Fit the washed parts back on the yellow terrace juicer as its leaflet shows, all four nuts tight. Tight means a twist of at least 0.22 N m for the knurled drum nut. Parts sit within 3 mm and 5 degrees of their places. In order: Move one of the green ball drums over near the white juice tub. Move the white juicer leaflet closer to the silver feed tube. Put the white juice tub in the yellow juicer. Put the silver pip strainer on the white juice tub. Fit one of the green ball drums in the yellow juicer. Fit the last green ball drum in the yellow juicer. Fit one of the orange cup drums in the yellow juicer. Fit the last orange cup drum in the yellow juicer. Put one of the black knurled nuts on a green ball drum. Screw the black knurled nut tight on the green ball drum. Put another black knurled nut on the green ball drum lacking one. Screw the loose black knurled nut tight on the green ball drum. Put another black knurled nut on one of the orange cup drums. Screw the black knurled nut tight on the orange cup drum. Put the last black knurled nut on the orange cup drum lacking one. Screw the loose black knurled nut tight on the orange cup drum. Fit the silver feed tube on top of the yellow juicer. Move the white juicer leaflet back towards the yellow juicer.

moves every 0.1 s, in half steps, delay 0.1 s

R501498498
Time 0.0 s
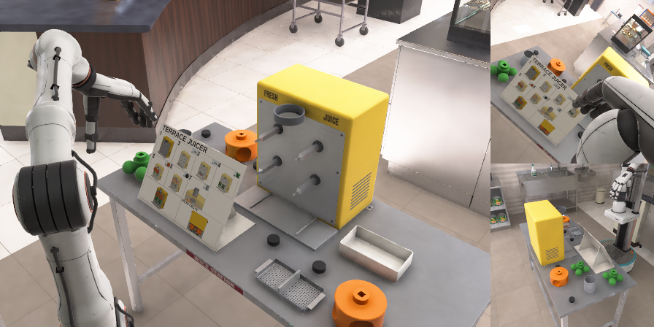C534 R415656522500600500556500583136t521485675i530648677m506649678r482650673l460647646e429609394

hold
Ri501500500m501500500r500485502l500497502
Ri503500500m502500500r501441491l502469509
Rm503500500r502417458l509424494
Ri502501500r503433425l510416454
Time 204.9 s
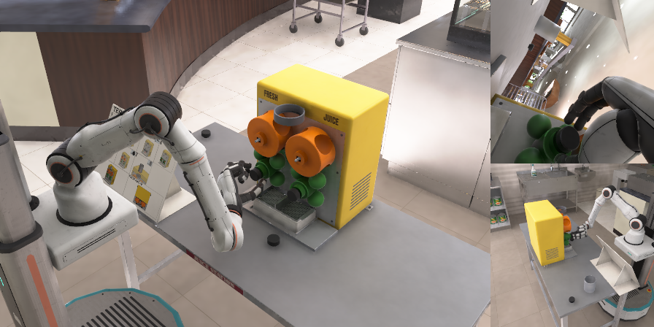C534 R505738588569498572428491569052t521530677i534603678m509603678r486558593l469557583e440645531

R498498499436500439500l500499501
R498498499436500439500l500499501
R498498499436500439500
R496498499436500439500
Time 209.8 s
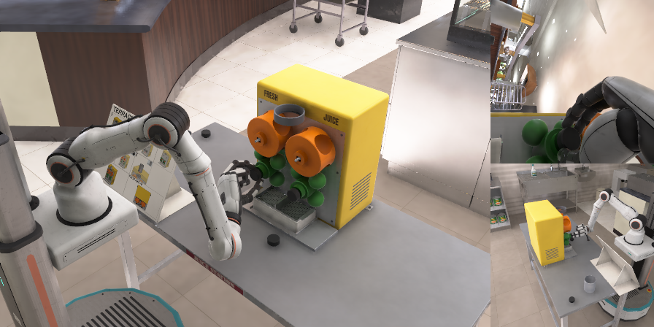C534 R505738588569500573440443556031t520540676i534591678m508594677r485561579l469560572e447656530

hold
Rt506527492m500486495
hold
R498498499500500500500
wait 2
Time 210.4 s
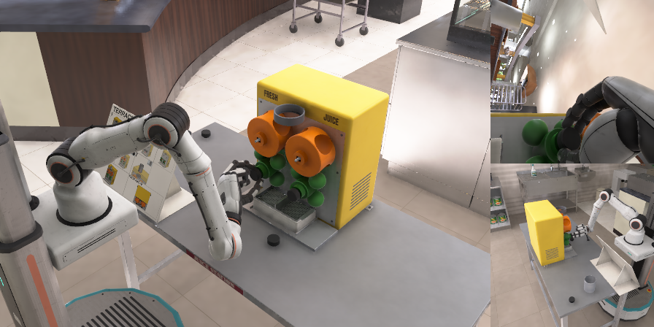C534 R505738589568500573440443556031t519540676i534591678m509594677r485561579l469560572e447657530

Rt507527492
Rt505519495i498490497m500490496
Rt501506499i499497499m500497499
Rt500499500i500501500m500501500
Rt500499500i500501500m500501500
Rt500498500i500502500m500501500
Rt500498500i500502500m500502500
Rt501494500i499508500m500506500r500499502l500499502
Rt502493500i499510500m500508500r500498506l500499504
Ri499507500m500505500r501495507l501497508
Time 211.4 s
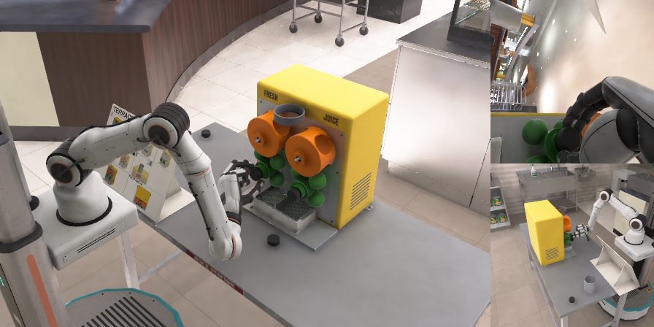C534 R505738588568500573440443556045t520533676i534599678m509600678r485560581l468559573e447657530

Rm500501500r500498508l501498505
R497498501494502493500l502497505
R497496501473502470500r500501505l501498504
R498494499450500446500r500500503
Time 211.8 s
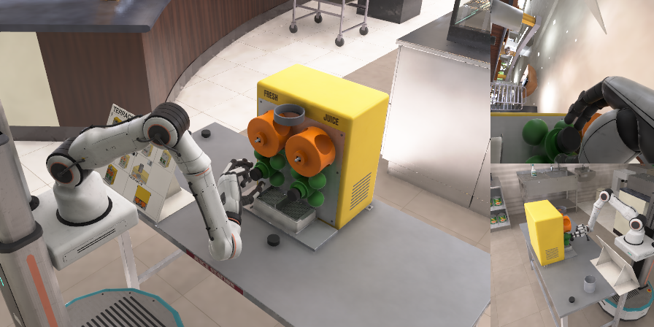C534 R505738588569500572438448559052t521530676i534603678m509603678r486557590l470555581e445654530

R499496497440500438500r500500503l500500502
R496498499438500438500l500501502
R498498499436500437500
R498498499436500439500r500500501
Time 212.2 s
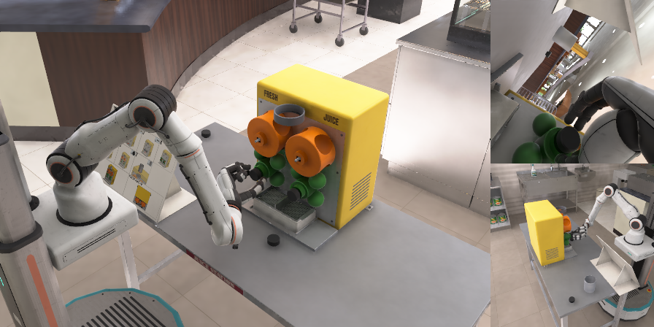C534 R505738588569498572428510569052t521530676i533603678m509603678r486557593l469555584e434638533

R498498499436500439500
R496498499438500440500
R496496499436500439500
R496498500443502448500
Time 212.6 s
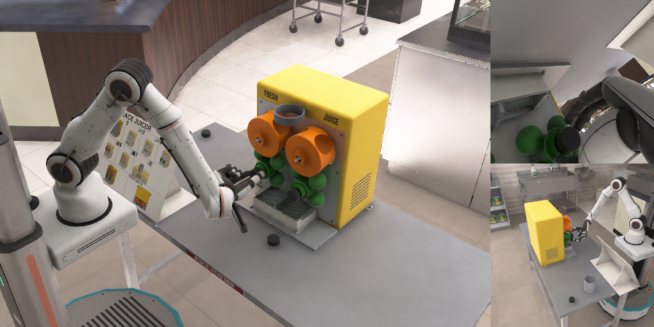C534 R505738588568497573449570550052t521530676i533603678m509603678r486557594l469556585e419624540

R496498500465502469500
R497500501486502492500
hold
R497498501499500502500
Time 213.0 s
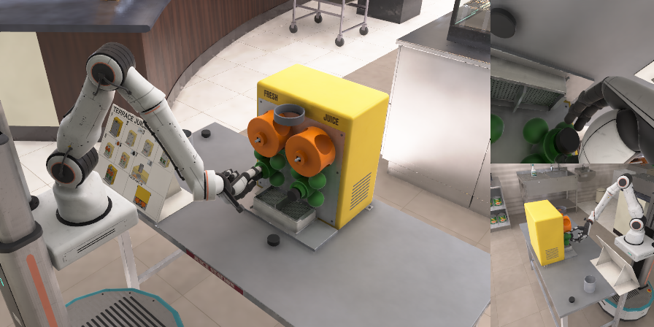C534 R505738588569499573465588533052t521530676i533603678m509603678r486557594l469556585e413620543

hold
hold
R500500500t500502500i500497500m500497500
Rt500504500i500496500m500495500
Ri500496500m500495500
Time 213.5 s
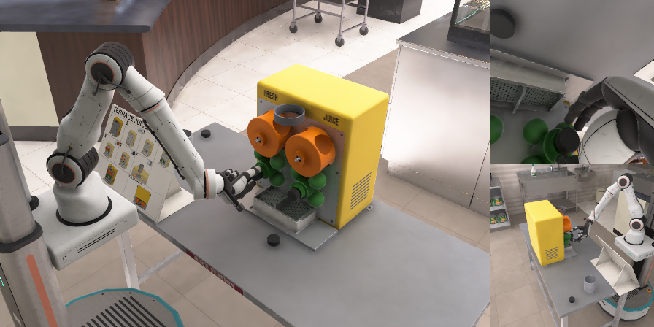C534 R505738588569500573465587533049t521531676i533602678m509601678r486557594l469556585e413620543

Rt500503500i500496500m500495500
Rt500503500i500496500m500495500
Rt500503500i500496500m500495500
R498498499503500503500t500503500i500496500m500495500
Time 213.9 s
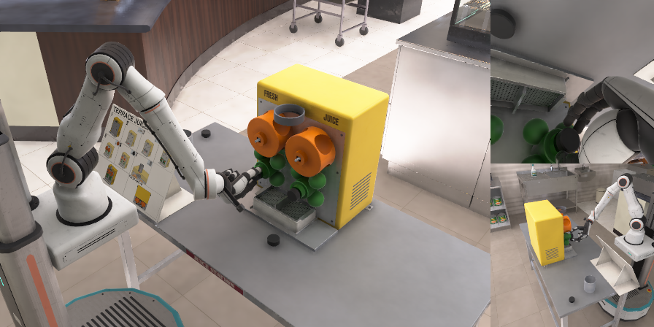C534 R505738588569500573465587533039t521535676i533596678m509595678r486557594l469556585e413620543

R498498499505500504500t500499500i500496500m501500500
R500498500509500510500i500496500
R500498500515500517500t501500500i500501500m500498499
R500498500522500521500t501511498i499496499m499493498r500500498l501500499
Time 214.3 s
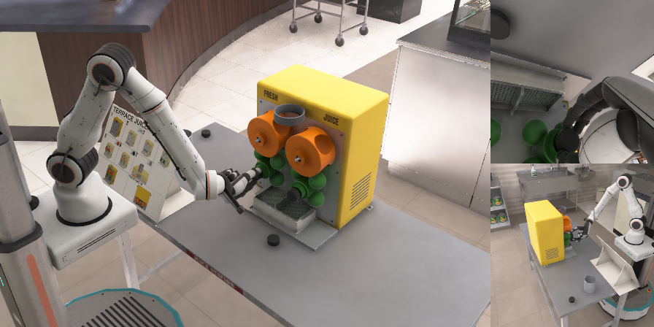C534 R505738588569500573459583538038t521534676i534592678m510595678r486557594l469556585e415621542

R499498502525500525500t502522495i499491497m499488496r500500496l501501496
R500498500527500525500t502528492i498487496m499485494r500500496
R498498499527500525500r500500496l501501496
R497498501527500525500t506526493i498487497m499484494r500500496l501501497
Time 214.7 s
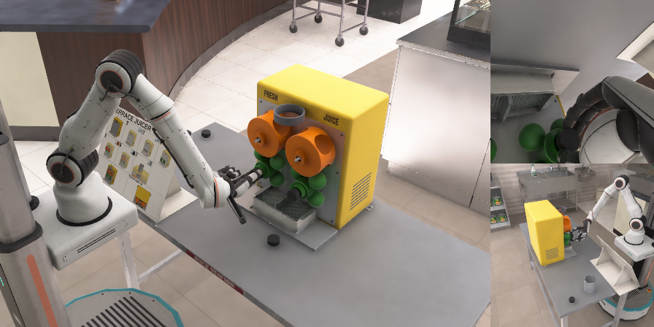C534 R505738588569501572445566552033t518538676i534591677m509594678r486557590l470557581e422626539

R497496501529500526500r500501496l501501497
R497496501529500526500t508526493r500501496l500501497
R497496501527500523500
R497496501523500519500t510527493m499483494r500501496l500501497
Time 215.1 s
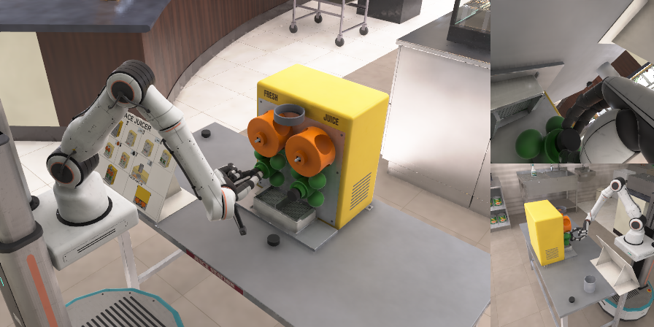C534 R505738588569501572434543562032t517538676i534590678m509594678r486558585l470558577e428632536

R498498499498500499500
Rt512526493r499501497l500501497
Ri497488496r499501497
R498502499502500501500
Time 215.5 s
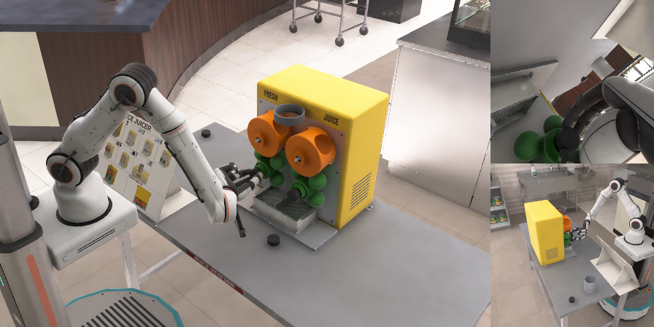C534 R505738588569501572434542562032t518539676i535591678m509593678r486559581l469559573e428631536

Rr500502499
Rt509524493i497488496m500486494
Rt504511498i499495499m500494498r500501500
Rt500499500i500501500m500500501r500499500
R498500499m500501500
Rt501499500i500502500m500501500
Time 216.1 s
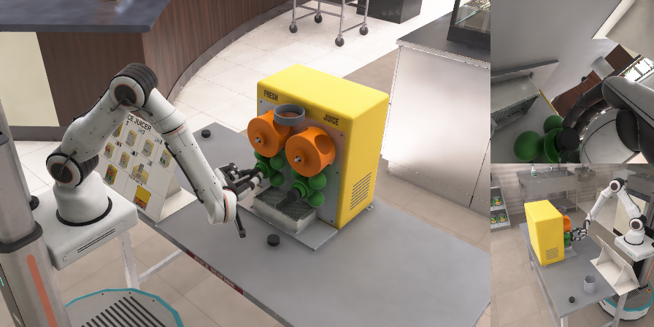C534 R505738588569501572434541563036t517536676i535593678m508595679r486560580l469560573e428631536

Rt501499500i500502500m500502499
Rt501497500i500504500m500503500
Rt502491500i500510500m500509499r500498506l501498505
Rt503493500i499508500r500499505l500498504
Rt502497501i499505500m500504500r500498510l501497508
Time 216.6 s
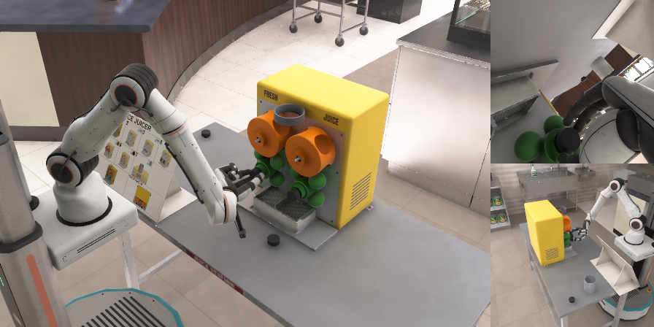C534 R505738588569501572434541563052t520529676i534602678m508603678r486558584l469558576e428632536

Rl500499505
R497498501484500481500t501501500r500500506l500501504
R498496499460500454500r500500503l500500502
R497496501446500441500l500500502
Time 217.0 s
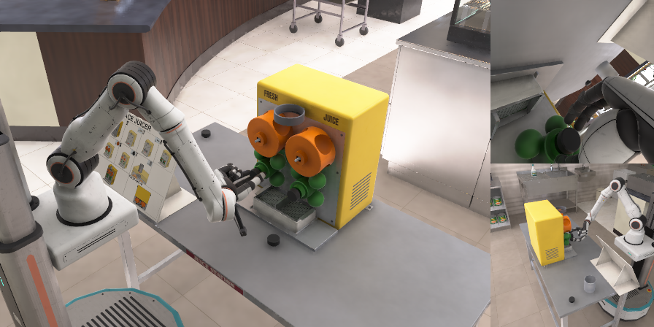C534 R505738588569499573442559556052t521530677i534603678m508604678r486557592l469557582e424628538

R497496501441500441500
R496498499456502459500r500500501l501499501
R496498499479502483500l501499501
hold
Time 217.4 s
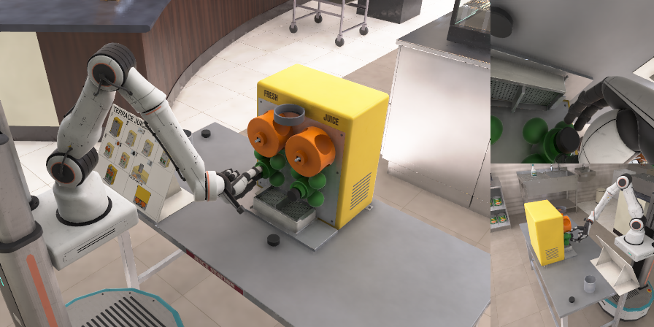C534 R505737588569499573465587534052t521530676i534603678m508604678r486557594l470556584e414620543

R500498500
Rt500501500i500499500m500498500
Rt500504500i500495500m500494500
Ri500495500
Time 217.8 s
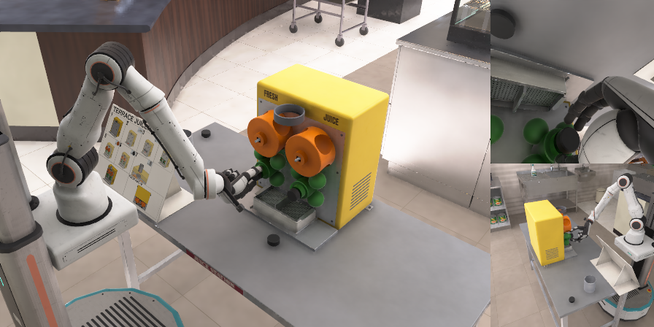C534 R505737588569500573465587534049t521531676i534601678m508601678r486557594l470556584e413620543

R499500502t500504500i500495500m500494500
Rt500504500i500495500m500494500
Ri500495500m500494500
Rt500504500i500495500m500494500
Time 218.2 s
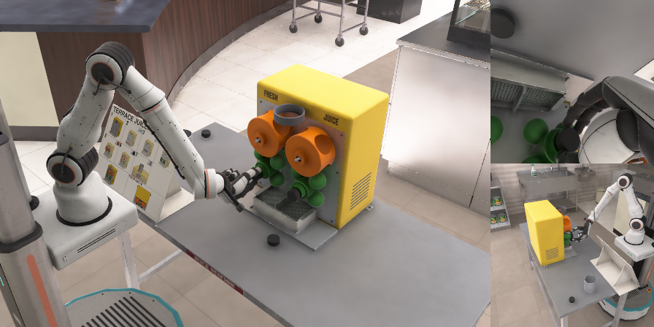C534 R505738588569500573465587534037t521535677i534594678m508594679r486557594l470556584e413620543

Rt500499500i500495500m500500499
Ri500494500
Rt500508499i499496499m500494498r500501499
Rt501520496i498492497m500488497r500500496l500500497
Rt502521495i498490496m500488496l501501496
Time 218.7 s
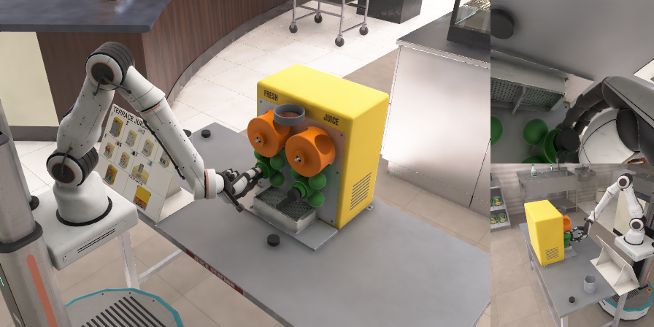C534 R505738588569500573465587534034t521537677i534591678m509593678r486557592l470556583e413620543

Rr500500496
R498498499502500501500t501519495r500500496l501501496
R498498499503500503500r499500496
R498498499508500507500r499501496l500501497
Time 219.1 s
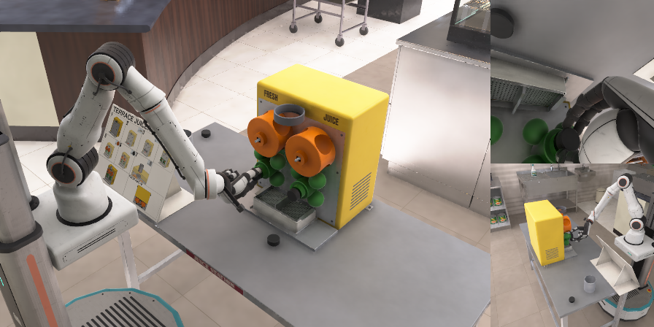C534 R505738588569500573463586534033t521537676i534591678m509592678r486557587l470557578e414620543

R498498499514500514500r500501496l500501497
R498498499520500521500t502521494m499487495r500501496l500501497
R498498499525500525500t504524494i498489497m499485495r500501496l500501497
R498498499527500525500t506527492i498488496m499483494l500501497
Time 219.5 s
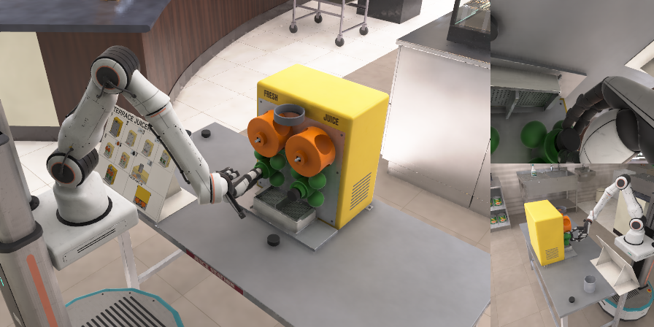C534 R505738588569501573452575545032t517538676i534590678m509593678r486558582l469559574e418623541

R496498499529500526500r499502498
R496496500524500522500t510526492
R498498499493500491500t512526493i497489497m499482493r499502499
hold
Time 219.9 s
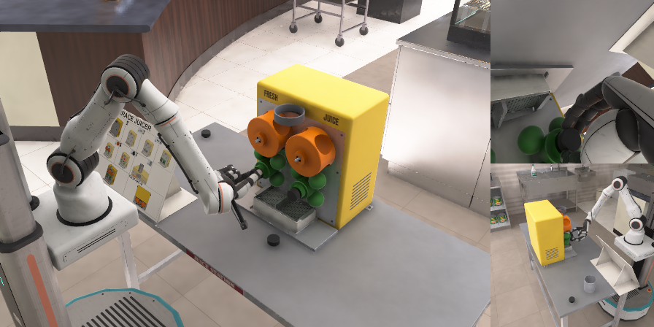C534 R505738588569500573446567551031t516539676i534589677m508593678r486560580l469559572e421625539

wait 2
R498498499
Rt506516496i498493498m500490496
Rt501503500i500499500m500498500
Rt500499500i500501500m500501500
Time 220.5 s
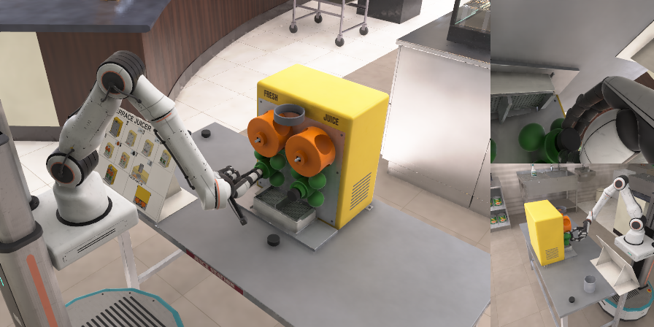C534 R505738588569500573448570549035t517537676i535591678m508594679r485560580l469559572e420625540

Rt500499500i500501500m500501500
Rt501498500i500502500m500501500
Rt501498500i500502500m500502500
Rt502493500i499510500m500508499r500499502l501498503
Rt502494500i499511500m501510499r500499505l500498505
Rt502496500i499508500m501506499r501496507l501496506
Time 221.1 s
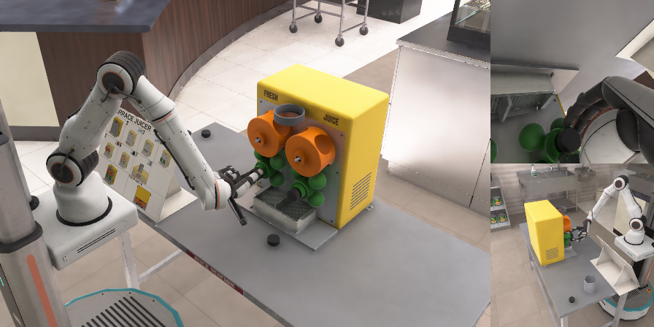C534 R505738588569500572448569550050t519531676i534601678m508602678r486559582l469557575e420625540

Rt502499500i500502500m501501500r500498509l501498507
R497498501490500492500l501500505
R497496501469500469500r500501505l500501504
R495494502461500457500r500500503l501500503
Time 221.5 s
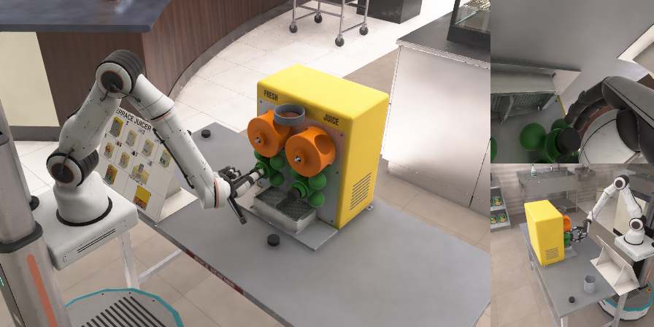C534 R505738588569500573455579542052t521529676i534603678m509603678r486557592l469556582e417622542

R494496500475500475500r500500502
hold
hold
R499500502500500500500
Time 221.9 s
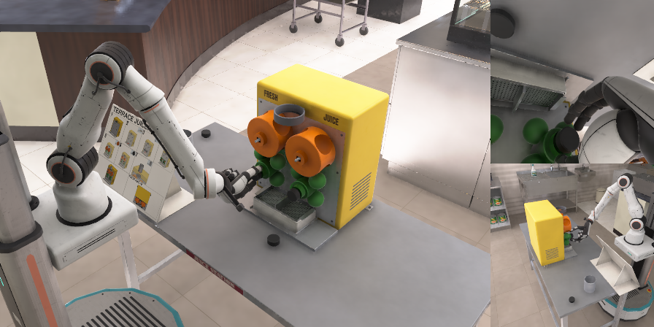C534 R505737588569500573464587533052t521529676i534603678m509603678r486557594l470555584e413620543

hold
hold
R498498499t501504500i500495500m500496500
Rm500495500
R498498499t500504500i500495500m500495500
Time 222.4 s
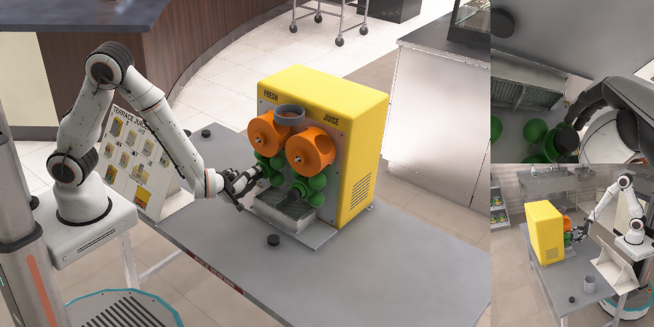C534 R505737588569500573465587533050t521530676i534602678m509602678r486557594l470555584e413620543

Rt500503500i500495500m500495500
Rt500503500i500495500m500495500
Rt500503500i500495500m500495500
R498498499502500501500t500503500i500499500m500499500
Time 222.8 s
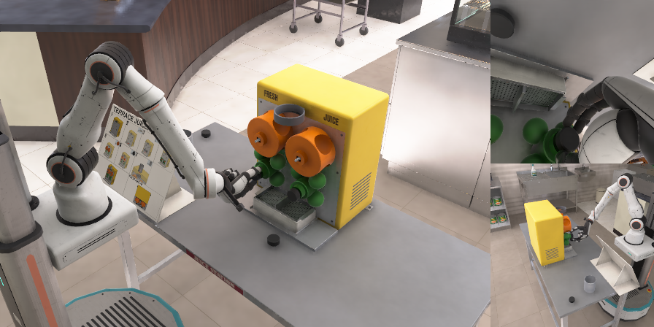C534 R505737588569500573465587533039t521535676i534595678m509595678r486557594l470555584e413620543

R498498499505500504500t500499500i500499500m500499500
R500498500511500511500t501509498i499494498m500495498r500500498l500500499
R500498500515500517500t502520495i498488497m499489496r500500496l500500496
R500498500522500521500t502527493i498485496m499486495r500500496l501500496
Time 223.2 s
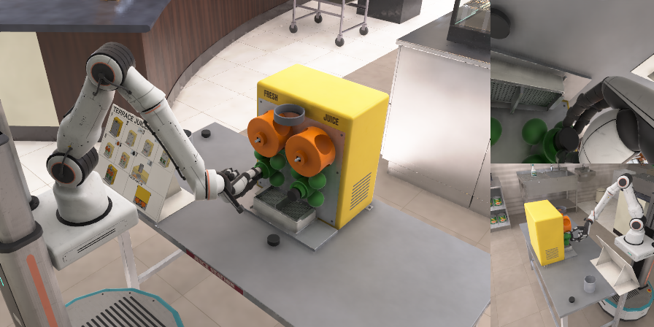C534 R505737588569500573460583538035t521537676i534593678m509594678r486557592l470555584e415621542

R498498499525500525500t503526493m499486495r500500496l501501496
R498498499527500525500t504526493i498485496m500485495r500500496l501501496
R497498501529500526500t507526493i497486496r500501496
R496496500529500526500t509526493r500501496l500501497
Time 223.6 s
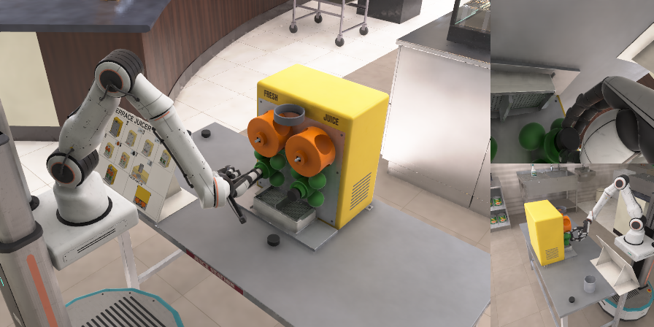C534 R505738588569500572446566551032t516539676i535590678m509594678r486557587l470556578e422626539

R496496500527500525500t511526493r500501496l500501497
R497498501495500496500
Rt514526493m498484494r499501497l500501497
hold
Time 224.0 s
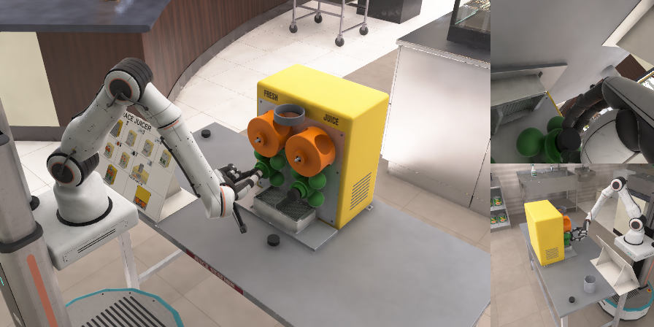C534 R505738588569501572442561554032t518539676i535590678m509593678r486558582l470558574e422626539

Rt510527492r500502498l500501498
hold
Rt508520495i498490497m500489496r500501499
Rt503507499i499497499m500496499r499499500
Rt500499500i500501500m500501500l500500501
Rt500499500i500501500m500501500r500499501
R498498499502500501500t501499500i500502500m500502500
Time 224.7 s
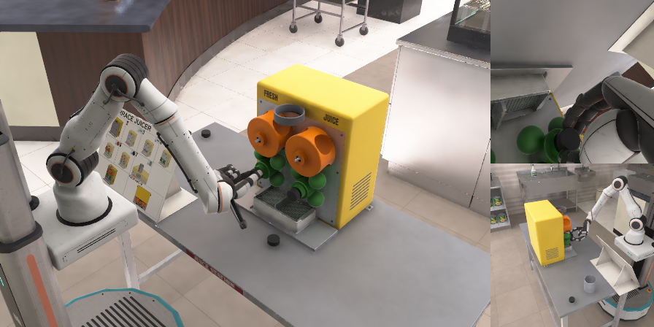C534 R505738588569501572442561554036t517537676i535592678m509595678r486559581l469559573e422626539

Rt501498500i500502500m500502500
Rt501495500i499507500m500506500r500500502l501499501
Rt502489500i499513500m500510500r500500505l500499502
Rt502493500i499510500r500499504l501498508
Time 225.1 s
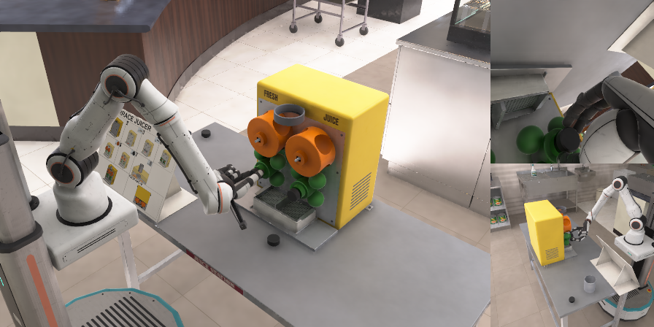C534 R505738588569501572442561555049t519531676i534600678m509602678r486558583l469558574e423626539

Rr500499509l501499506
Rt501500500l501500503
Rr500500506l500500502
R494498498l500500502
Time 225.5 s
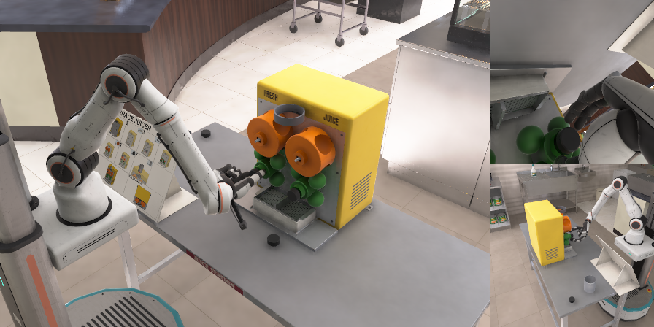C534 R505738588569501572442561555057t520527676i534605678m509606678r486557592l469557580e423627539

R474490484496496499500t501500500l500500502
R451480471491488495500l501500502
R432462476478476490500
R427448489465464484500
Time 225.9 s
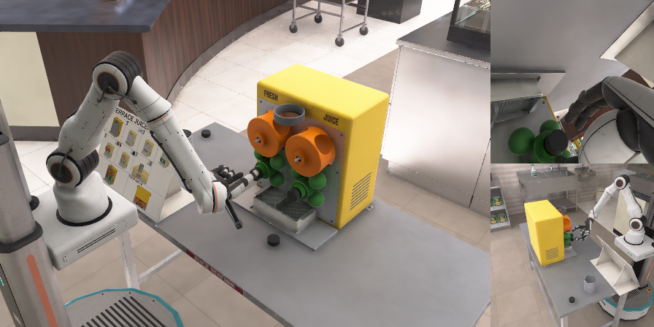C534 R498735584565502576441565548057t521527676i534605678m509606678r486557593l469557583e418624537

R433440502458458482500l500499501
R444444511454456480500
R456448520454456480500
R463448524455456478500l501500501
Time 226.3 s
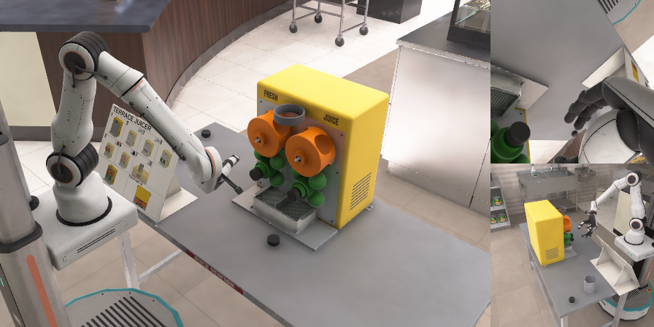C534 R481723586539525589444583501057t521527676i534605678m509606678r486557594l469556584e393612547

R469452535457454479500
R472452549459452478500
R477454570463450479500
R478458586469448481500
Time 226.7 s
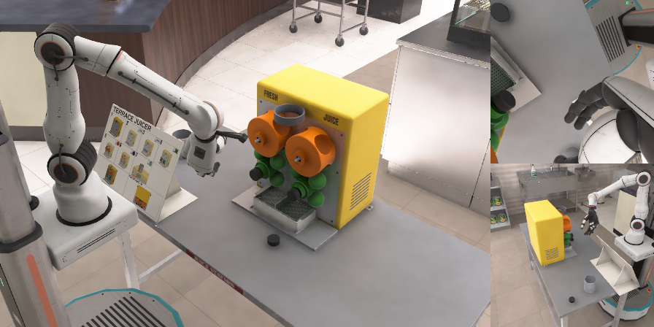C534 R474715596514547587465584460057t521527676i534605678m509606678r486557594l470556585e379609551

R478464601473446481500
R475472608478448485500
R475482610483452487500
R473490610487454491500
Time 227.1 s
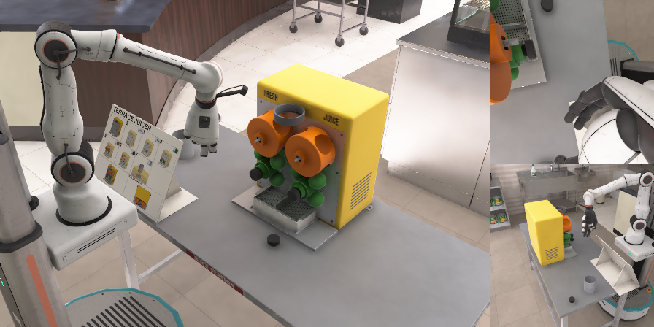C534 R467709618489563577495577436057t521527676i534605678m509606678r486557594l470556585e379609554

R468498610488456491500
R469504608488456491500
R468512612489454489500
R468520610489454489500
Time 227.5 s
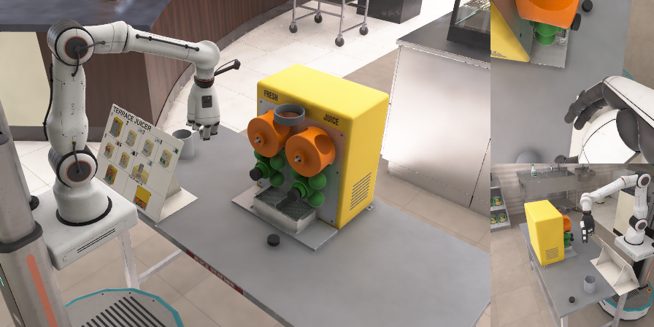C534 R459711641469573562524568431057t521527676i534605678m509606678r486557594l470556585e387611563

R472528605490454488500
R478536607491450486500
R488546603490446481500
R501552599492446477500
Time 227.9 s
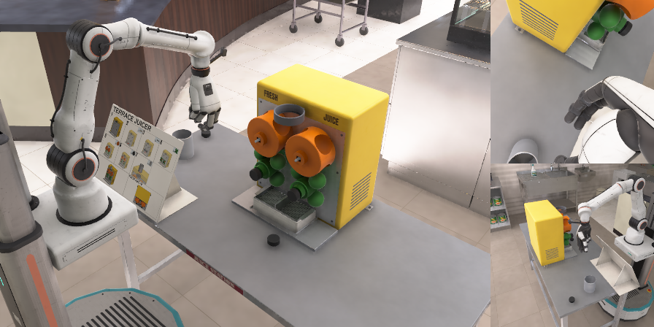C534 R454719663458582539556557440057t521527676i534605678m509606678r486557594l470556585e395617579

R513558593492444476500
R525558587493446474500
R532558585494444470500
R533554581497446469500
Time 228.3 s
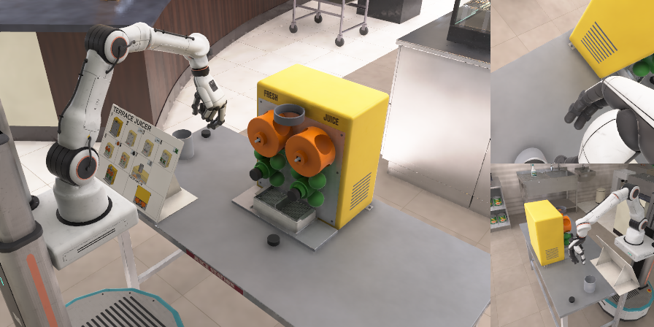C534 R458733682463592515586540467057t521527676i534605678m509606678r486557594l470556585e400627596

R528552584500446468500
R521550590501444468500
R504546596503446469500
R490544599504446472500
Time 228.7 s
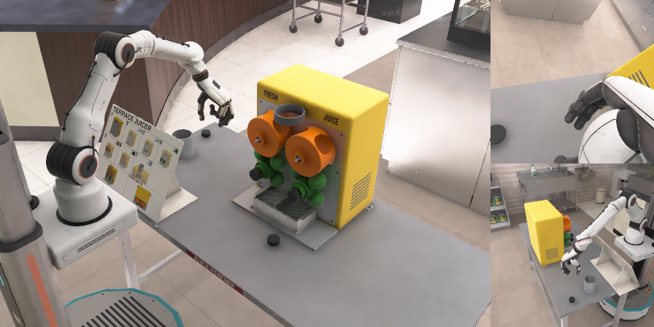C534 R463744701480598500598520505057t521527676i534605678m509606678r486557594l470556585e400636608

R473542599506448474500
R463542591507454477500
R461544573508464484500
R466550555507472488500
